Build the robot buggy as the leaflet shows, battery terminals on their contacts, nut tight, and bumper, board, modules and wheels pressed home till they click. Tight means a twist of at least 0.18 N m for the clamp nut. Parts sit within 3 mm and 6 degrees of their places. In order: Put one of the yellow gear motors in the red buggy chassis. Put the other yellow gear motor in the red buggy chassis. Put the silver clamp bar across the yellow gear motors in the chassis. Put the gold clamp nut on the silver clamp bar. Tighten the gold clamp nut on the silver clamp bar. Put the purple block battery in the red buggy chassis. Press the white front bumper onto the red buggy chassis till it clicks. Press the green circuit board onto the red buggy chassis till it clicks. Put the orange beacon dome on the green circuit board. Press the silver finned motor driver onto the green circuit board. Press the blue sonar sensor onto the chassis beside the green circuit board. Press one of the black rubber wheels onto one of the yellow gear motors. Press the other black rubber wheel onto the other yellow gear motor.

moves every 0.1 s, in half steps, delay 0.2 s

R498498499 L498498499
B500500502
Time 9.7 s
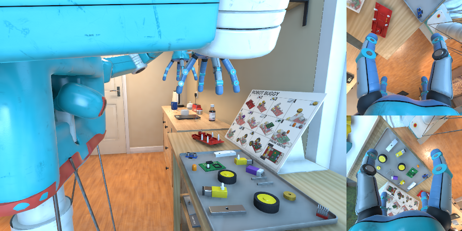C510 R522503360500600500487500599126t500427623i572500623m500572623r428500623e516479295 L508493458500600500512500401126t500573623i573500623m500427623r427500623e452472489

B500500506
B500500514
B500500522
R495496502 L495496502 B500501528
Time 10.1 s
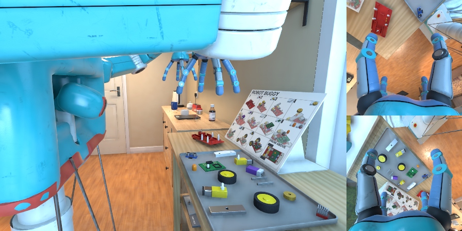C510 R523503362499600500486500599126t500427623i572500623m500572623r428500623e517479297 L507493459499600500514500401126t500573623i573500623m500427623r427500623e449472490

B500502533
B500503539
L497498501 B500504544
R499496502 B500506549
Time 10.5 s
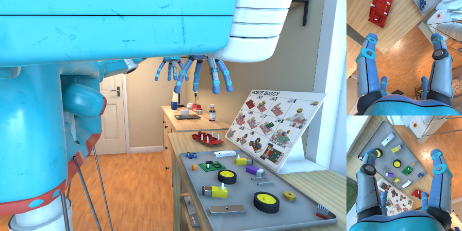C510 R520503371500600500476500597126t500427623i572500623m500572623r428500623e521479305 L495493466500600500524500403126t500573623i573500623m500427623r427500623e435472491

B500508554
B500510558
B500512563
B501514567
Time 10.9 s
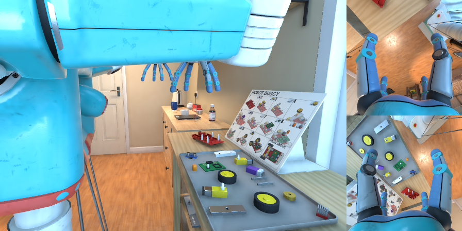C510 R516502386500600500460500592126t500427623i572500623m500572623r428500623e528479321 L475493475500600500539500408126t500573623i573500623m500427623r427500623e412472490

L497496501 B502516571
R499498502 B502519572
B503521573
B504523578
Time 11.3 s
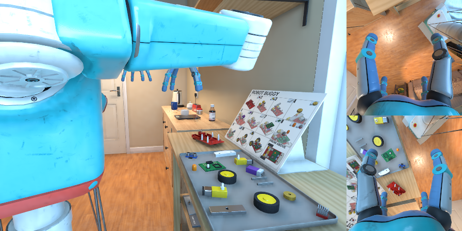C510 R506503403500600500442500581126t500427623i572500623m500572623r428500623e532479343 L447493482500600500558500419126t500573623i573500623m500427623r427500623e383472483

B505526574
B504529570
B504532569
B504535569
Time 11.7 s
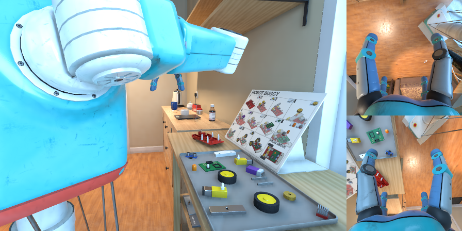C510 R491503423500600500422500563126t500427623i572500623m500572623r428500623e531479371 L413493483500600500577500437126t500573623i573500623m500427623r427500623e351472467

B504537567
B504540561
R501496498 B503543557
B502546556
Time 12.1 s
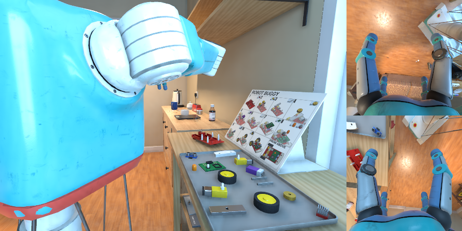C510 R472503438500600500409500541126t500427623i572500623m500572623r428500623e524479399 L381493477500600500591500459126t500573623i573500623m500427623r427500623e325472444

B502549552
B502551549
B501554546
B501556542
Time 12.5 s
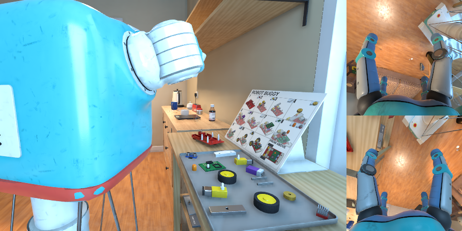C510 R453502448500600500402500519126t500427623i572500623m500572623r428500623e513479421 L356493465500600500598500481126t500573623i573500623m500427623r427500623e308472421

L498496499 B501559537
R500498500 B500561533
B499563528
B498565522
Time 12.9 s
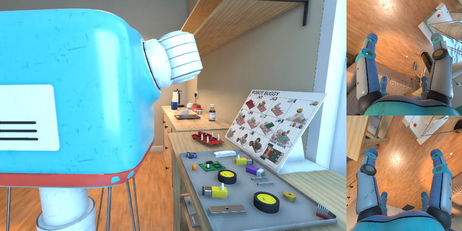C510 R436503453500600500400500501126t500427623i572500623m500572623r428500623e500479438 L338493452500600500600500499126t500573623i573500623m500427623r427500623e299472400

L502498501 B498567516
B498568510
B497570504
B497571498
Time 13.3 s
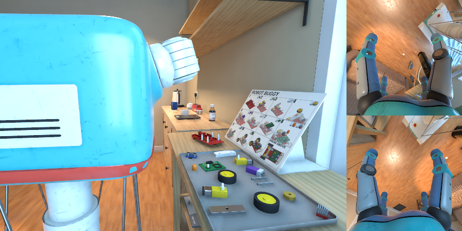C510 R425503455500600500401500489126t500427623i572500623m500572623r428500623e490479447 L328493443500600500599500511126t500573623i573500623m500427623r427500623e295472387

B496571499
B495571499
B500571507
B512570522
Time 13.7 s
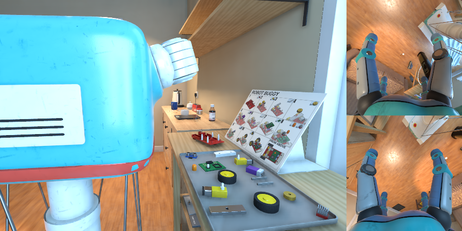C510 R428502455500600500400500493126t500427623i572500623m500572623r428500623e493479445 L331493446500600500600500507126t500573623i573500623m500427623r427500623e296472391

B530570497
B542568479
L509498513 B550566477
R502496496 B554565477
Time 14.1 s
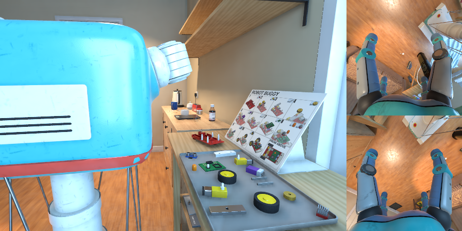C510 R418503468500600500401500485126t500427623i572500623m500572623r428500623e484479463 L321493451500600500599500515126t500573623i573500623m500427623r427500623e292472393

B554564477
B550563477
R504496500 B542563476
B530562476
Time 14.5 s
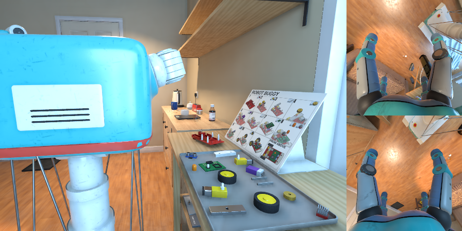C510 R415503491500600499401500485126t500427623i572500623m500572623r428500623e480479486 L318493475500600499599500515126t500573623i573500623m500427623r427500623e288472417

B516562476
B506562473
B503562468
L504498502 B502561473
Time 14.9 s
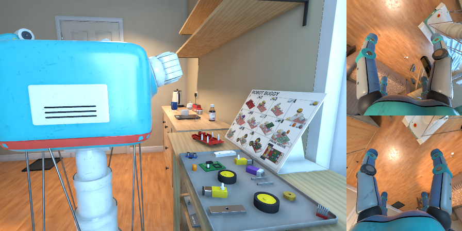C510 R415502499500600500401500487126t500427623i572500623m500572623r428500623e481479492 L318493484500600500599500513126t500573623i573500623m500427623r427500623e287471427

B503560472
B504560458
R503496495 B506559443
L506498501 B506558435
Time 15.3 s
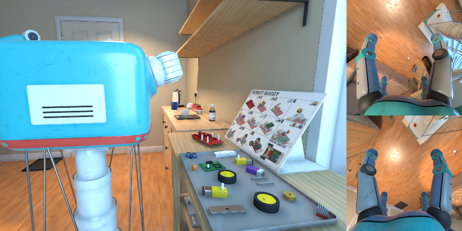C510 R419502501500600500400500491126t500427623i572500623m500572623r428500623e484479491 L321493491500600500600500509126t500573623i573500623m500427623r427500623e288472435

B506556426
R500498500 L500498500 B507555417
B507552413
L504496502 B507550408
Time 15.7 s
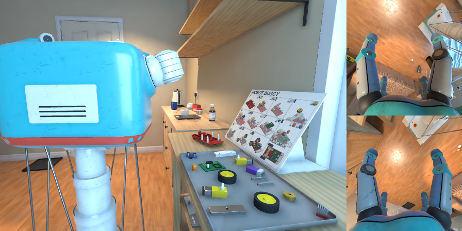C510 R432503504500600500400500505126t500427623i572500623m500572623r428500623e495479486 L334493507500600500600500495126t500573623i573500623m500427623r427500623e293472457

R500496500 B507547402
R503496499 B507544398
B507541397
B508537395
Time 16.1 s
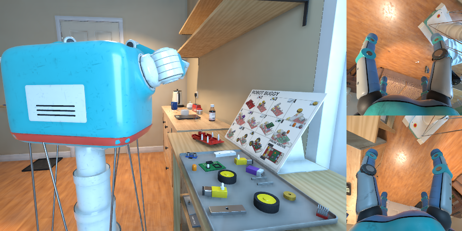C510 R452503504500600500403500525126t500427623i572500623m500572623r428500623e510479474 L357493528500600500597500475126t500573623i573500623m500427623r427500623e306472487

B510534393
R502498501500502500500 L503498499500502500500 B511530391
B511527388
B511524390
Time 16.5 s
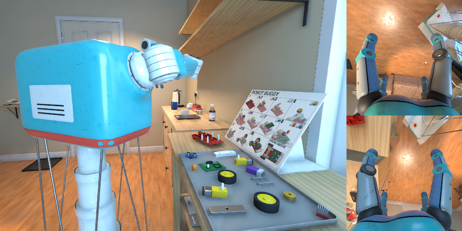C510 R474503500500600500412500548126t500427623i572500623m500572623r428500623e523480457 L387493545500600500588500452126t500573623i573500623m500427623r427500623e328472517

B512520395
R499496497 B513516398
B514513399
B514511402
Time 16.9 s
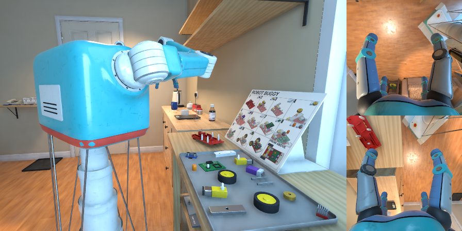C510 R496502489500600500427500569126t500427623i572500623m500572623r428500623e533480435 L423493555500600499573500431126t500573623i573500623m500427623r427500623e360472544

B514507408
B514504416
B514501423
B514499431
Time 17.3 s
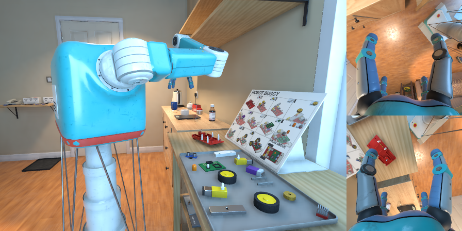C510 R514502475500600500446500584126t500427623i572500623m500572623r428500623e537480414 L460493557500600500554500416126t500573623i573500623m500427623r427500623e395472561

L498496499 B513497439
B512494448
B511492457
R499498502500498500500 L498498499500498500500 B509490468
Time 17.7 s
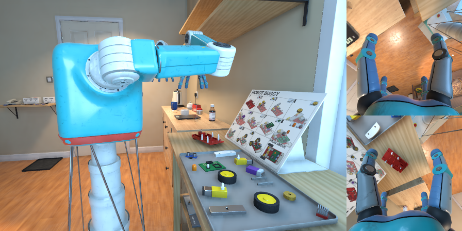C510 R527502462500600500463500593126t500427623i572500623m500572623r428500623e537480397 L488493552500600500537500407126t500573623i573500623m500427623r427500623e426472569

B507489478
B505487484
R496494500 L493494501 B503486489
R496496500 B501486495
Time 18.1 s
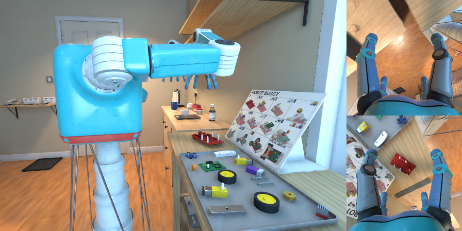C510 R533503455499600500471500596126t500427623i572500623m500572623r428500623e537480390 L503493549499600500529500404126t500573623i573500623m500427623r427500623e442472571

hold
hold
hold
R503504495 L505504489e504494497 B500500500
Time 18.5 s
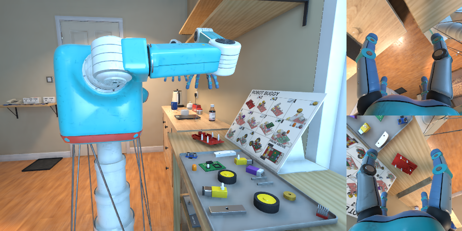C510 R533502455500600500472500596126t500427623i572500623m500572623r428500623e537479389 L504493549500600500528500404126t500573623i573500623m500427623r427500623e443472571

R504508487500502500500e507498481 L512510479500502500500e509488495
R511514478e510490467 L523514467500504500500e517486493
R510516471500504500500e510488461 L526516455500504500500e525484490
R514522467500504500500e512494457 L532522449500506500500e533484487
